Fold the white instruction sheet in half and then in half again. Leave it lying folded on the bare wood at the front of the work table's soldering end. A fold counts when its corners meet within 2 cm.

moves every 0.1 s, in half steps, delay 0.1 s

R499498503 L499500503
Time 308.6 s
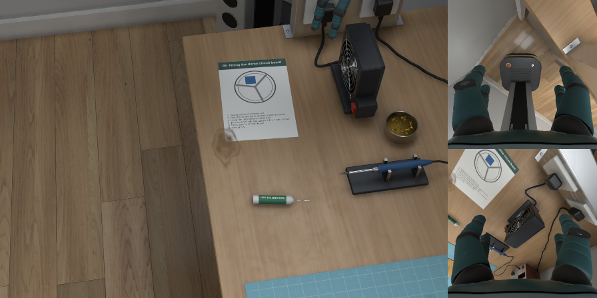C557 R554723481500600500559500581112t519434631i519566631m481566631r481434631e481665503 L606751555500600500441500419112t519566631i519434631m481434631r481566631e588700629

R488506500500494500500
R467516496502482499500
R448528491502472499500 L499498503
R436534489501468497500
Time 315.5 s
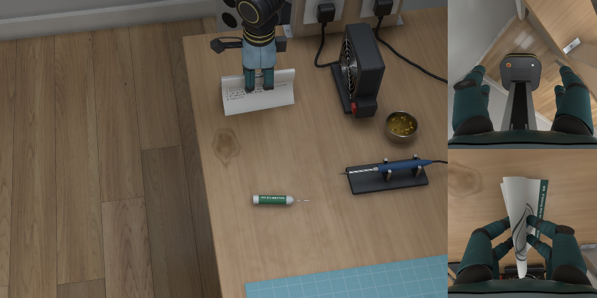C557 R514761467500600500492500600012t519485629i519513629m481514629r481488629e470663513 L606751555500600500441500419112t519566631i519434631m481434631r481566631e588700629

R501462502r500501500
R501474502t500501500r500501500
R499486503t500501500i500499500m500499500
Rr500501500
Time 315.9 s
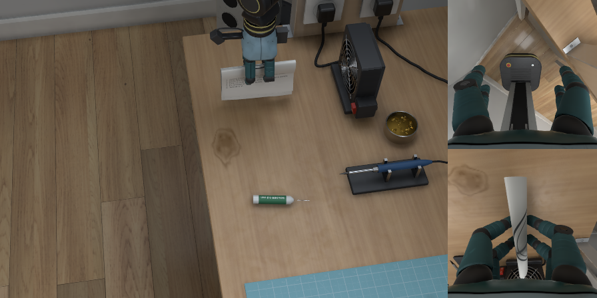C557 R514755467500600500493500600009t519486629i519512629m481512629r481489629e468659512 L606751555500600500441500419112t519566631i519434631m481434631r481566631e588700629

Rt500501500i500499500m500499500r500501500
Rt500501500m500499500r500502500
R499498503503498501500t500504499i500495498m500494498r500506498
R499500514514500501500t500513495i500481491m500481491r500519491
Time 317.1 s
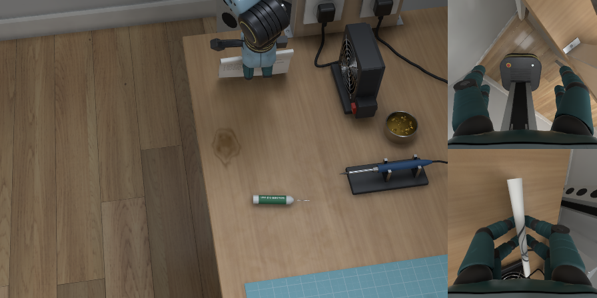C557 R513758477497591542493458590000t519492628i519506627m481508628r481494628e476665507 L606751555500600500441500419112t519566631i519434631m481434631r481566631e588700629

R503534494530500503500
R505532488517500502500
R505528488i500468475m500465472r500534472
R499518491491498501500t500517490i500476484m500473482r500526482
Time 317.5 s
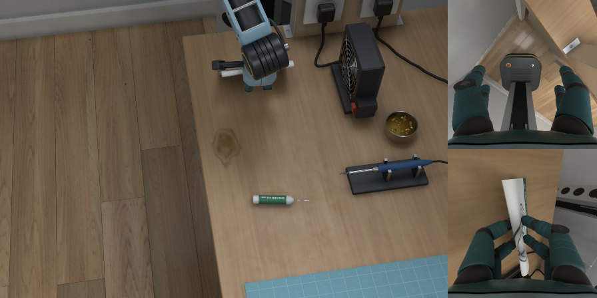C557 R514763476496582557494443582000t519491628i519505627m481508629r481494628e491675504 L606751555500600500441500419112t519566631i519434631m481434631r481566631e588700629

R500508496481498499500t500502499i500496498m500493496r500505497
R497498499476500498500t500485502i500517503m500515502r500483502
R498492501474500499500t500488503i500515504m500513503r500485503
R500490500473500497500t500476503i500528504m500527503r500472503
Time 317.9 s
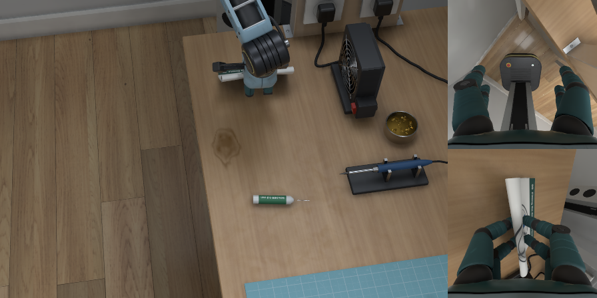C557 R514765474496587549493451587009t519486629i519511628m481512629r481489629e489675505 L606751555500600500441500419112t519566631i519434631m481434631r481566631e588700629

R502488499471500498500t500493501i500510502m500510501r500490502
R500486500468500498500t500486500i500516500m500515500r500485500
R498480501466500497500t500497500i500505500m500504500r500496500e445454513
R498474504465500495500t500485500i500516500m500515500r500485500
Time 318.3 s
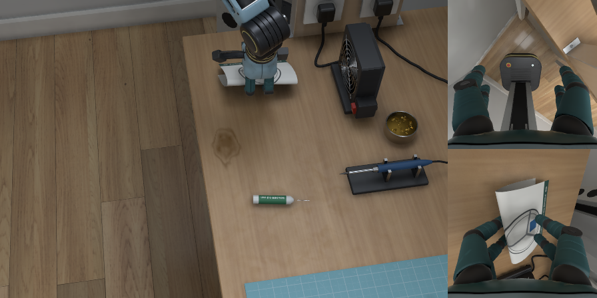C557 R514763473496595531493468595045t519469631i519530631m481530631r481470631e480668506 L606751555500600500441500419112t519566631i519434631m481434631r481566631e588700629

R499466505462500494500t500484500i500517500m500517500r500483500
R502454511462500494500
R504442514463500496500e446450534
R504426514475500496500e447482556
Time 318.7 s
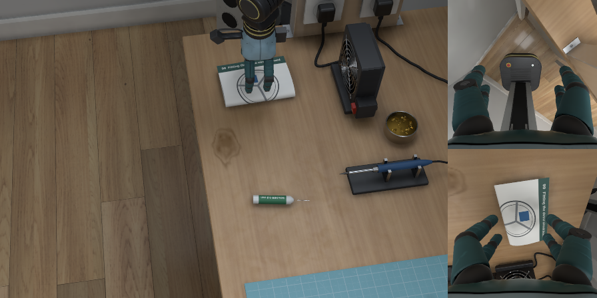C557 R514757473499600508492492599077t519453631i519546632m481546631r481454631e470657509 L606751555500600500441500419112t519566631i519434631m481434631r481566631e588699629

R499418510e455506566
R494438506496500500500e473510546
R495468503
hold
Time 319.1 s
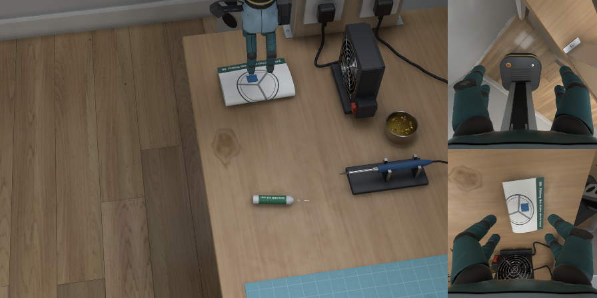C557 R514745475501600499492501600080t519452631i519548631m481548631r481452631e462655518 L606751555500600500441500419112t519566631i519434631m481434631r481566631e588700629

hold
hold
hold
R498498504500524500500e501520513
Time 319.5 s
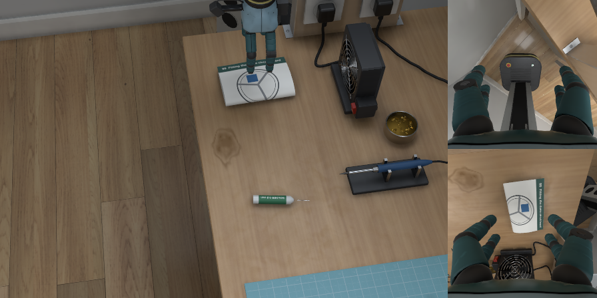C557 R514745474500600500492500600080t519452631i519548631m481548631r481452631e461655519 L606751555500600500441500419112t519566631i519434631m481434631r481566631e588700629

R499498503500550500500
R499500503500578500500
R499500503500594500500
R499500503500608500500
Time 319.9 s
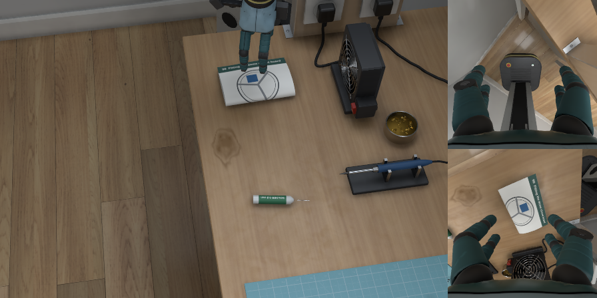C557 R514745475500600500524500597080t519452631i519548631m481548631r481452631e461659522 L606751555500600500441500419112t519566631i519434631m481434631r481566631e588700629

R499498503500616500500
R499498503500616500500
R501498502500612500500
R501498502500596500500
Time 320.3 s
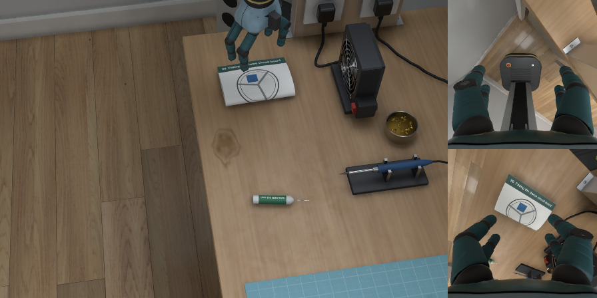C557 R514745475500600500581500559080t519452631i519548631m481548631r481452631e463667527 L606751555500600500441500419112t519566631i519434631m481434631r481566631e588700629

R501504502500578500500
R501530497500548500500
R503558489
R504578484
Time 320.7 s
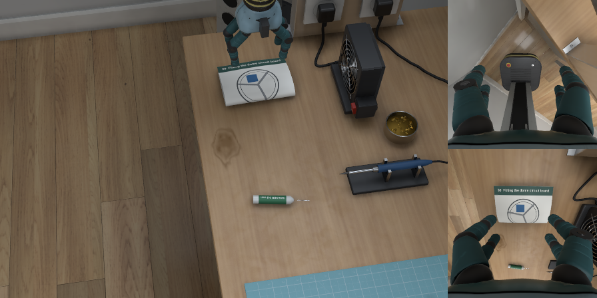C557 R514748474500600500598500519080t519452631i519548631m481548631r481452631e466673531 L606751555500600500441500419112t519566631i519434631m481434631r481566631e588700629

R505582481498500501500
R504578486
R504572491
R501560497
